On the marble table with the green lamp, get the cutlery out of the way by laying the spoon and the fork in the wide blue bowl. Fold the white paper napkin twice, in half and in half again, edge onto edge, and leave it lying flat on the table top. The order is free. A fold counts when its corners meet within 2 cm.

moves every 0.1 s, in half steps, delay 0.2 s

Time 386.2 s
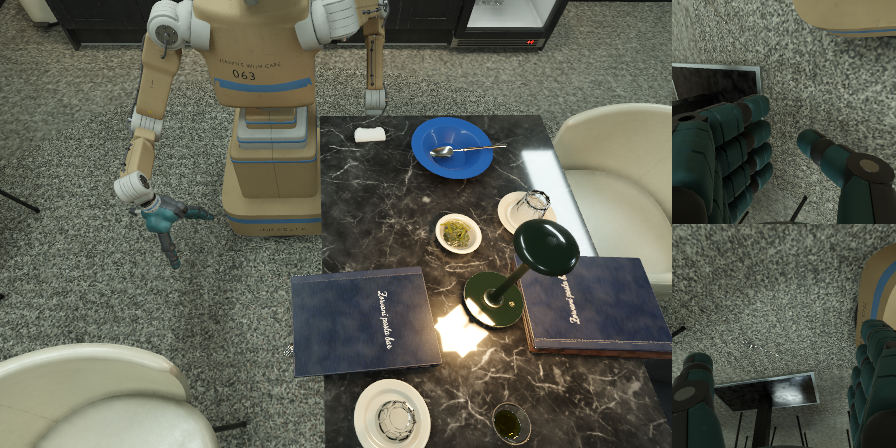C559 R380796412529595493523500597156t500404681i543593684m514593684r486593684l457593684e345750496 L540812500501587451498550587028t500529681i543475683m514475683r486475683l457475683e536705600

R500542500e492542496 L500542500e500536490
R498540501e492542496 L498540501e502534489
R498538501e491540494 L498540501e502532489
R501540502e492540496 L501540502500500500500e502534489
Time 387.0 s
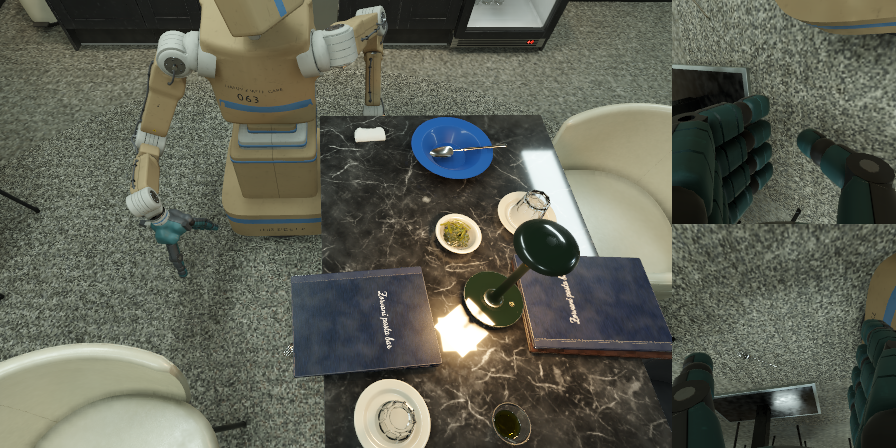C559 R380815413529595493523500597156t500404681i543593684m514593684r486593684l457593684e341768495 L540830500501587451498549587028t500529681i543475683m514475683r486475683l457475683e536719596

R501538502e489538495 L499538503e502532489
R500540500e489538495 L498540501e501532487
R500540500e489538495 L500540500e499534488
R500536500e489536495 L500540500e501532487
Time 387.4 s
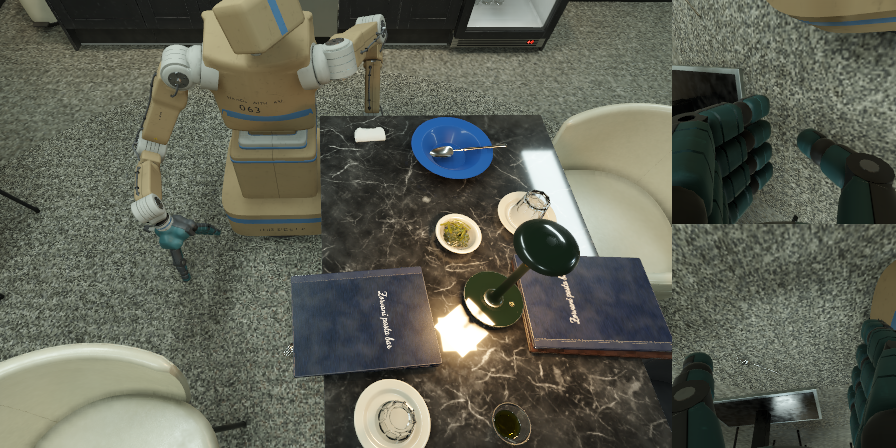C559 R380824413529595493523500597156t500404681i543593684m514593684r486593684l457593684e338777494 L540839500501587451498549587028t500529681i543475683m514475683r486475683l457475683e536725594

R500534500e488536494 L500538500e501532487
R500534500e487534495 L500536500e501530487
R500530500e485532493 L500532500e504526488
R500522500e482528491 L501524497e506520488
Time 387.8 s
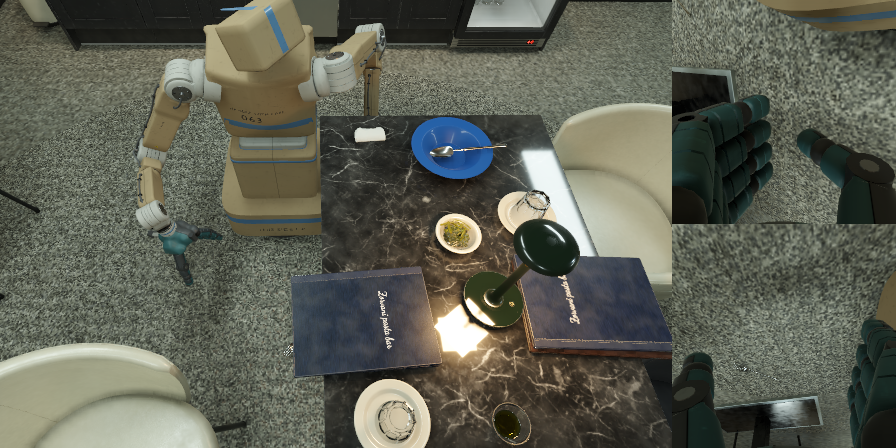C559 R380832412529595493523500597156t500404681i543593684m514593684r486593684l457593684e335785494 L540848500501587451498549587028t500529681i543475683m514475683r486475683l457475683e536732591

R500514500e484520491 L501516497e506514491
R500506500e492512496 L500510500e501510494
R499500498497500499500 L500502500497500499500
R500498500
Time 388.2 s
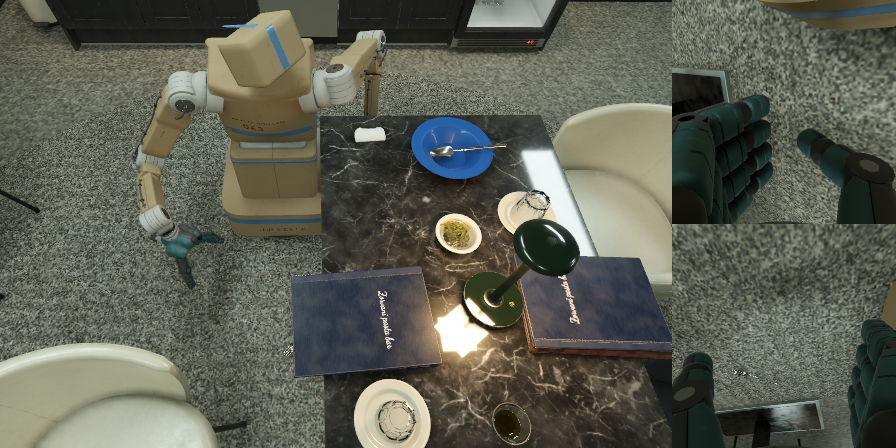C559 R380838412529595493523500597156t500404681i543593684m514593684r486593684l457593684e331790492 L540854499501587451498549587028t500529681i543475683m514475683r486475683l457475683e538736589

R501500502500500500500 L501498502500500500500
R501500502
hold
L498500497500498500500
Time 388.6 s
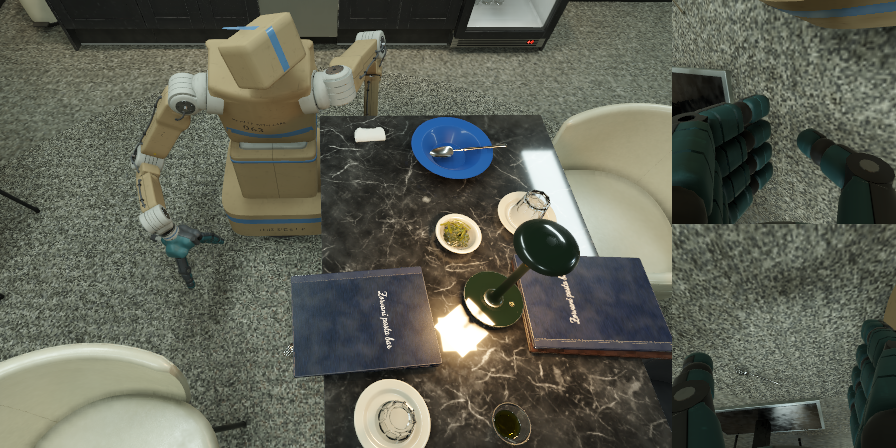C559 R380838412530595492523501597156t500404681i543593684m514593684r486593684l457593684e331790492 L540855499502586450498550586028t500529681i543475683m514475683r486475683l457475683e537736589

L495500486503494501500
L495502472507486503500
L494502453508478504500
L493504437511472505500
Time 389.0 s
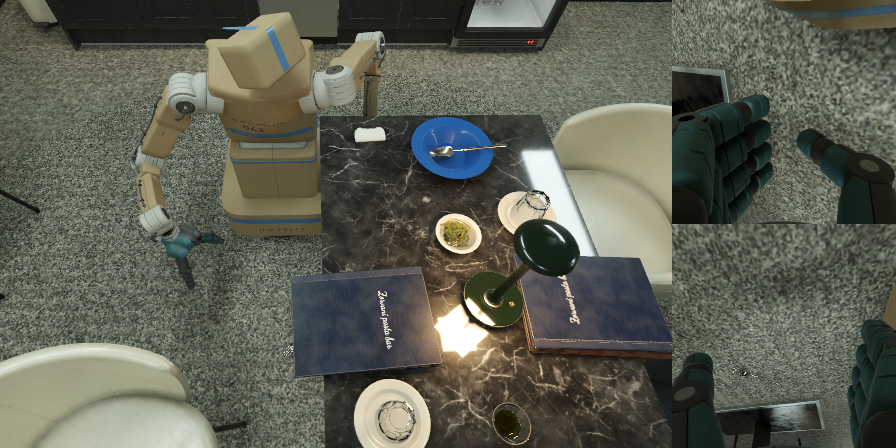C559 R380838412529595492523501597156t500404681i543593684m514593684r486593684l457593684e331790492 L540855498502587451496549587028t500529681i543475683m514475683r486475683l457475683e537738589

L492504428513470505500
L492504428515468507500
L490504429515466507500
L490504426513466505500
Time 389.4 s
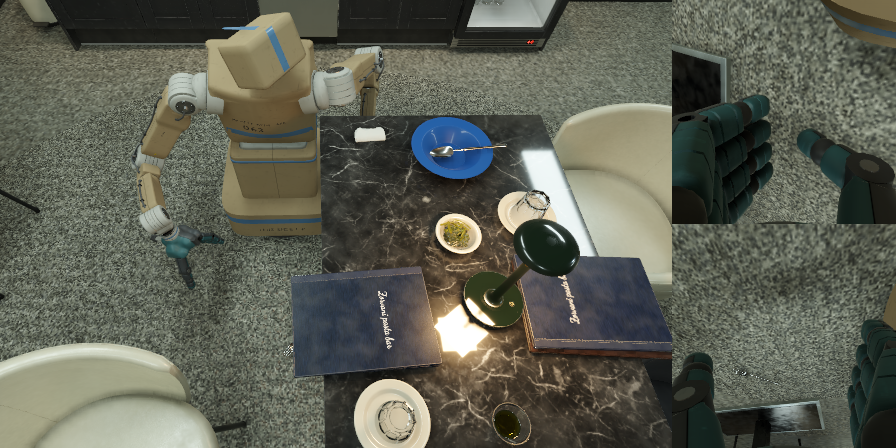C559 R380838412529595492523501597156t500404681i543593684m514593684r486593684l457593684e331790492 L538856485508591459477542588028t500529681i543475683m514475683r486475683l457475683e537753583

L490504426513468505500
L489504428513468505500
L487506429513468505500
L485508430515468507500
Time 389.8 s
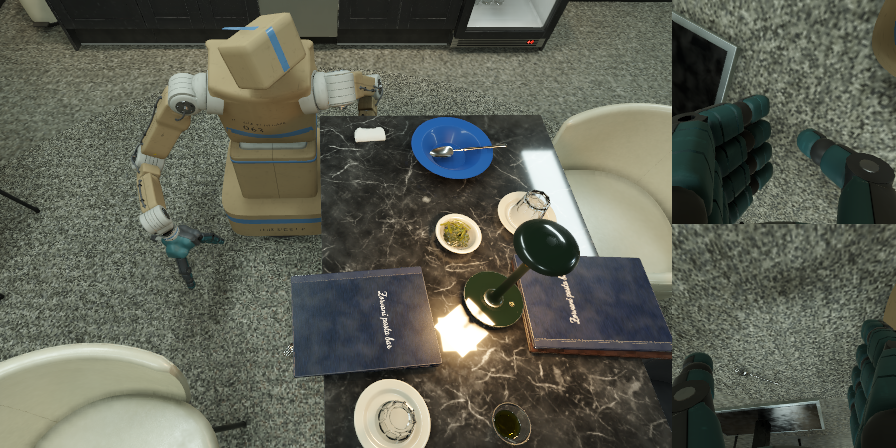C559 R380838412529595492523501597156t500404681i543593684m514593684r486593684l457593684e331790492 L536857470512595471453531583028t500529681i543475683m514475683r486475683l457475683e538774569

L482512432515466507500
L481512433512466506500
L478514437508468509500
L478514440505468511500
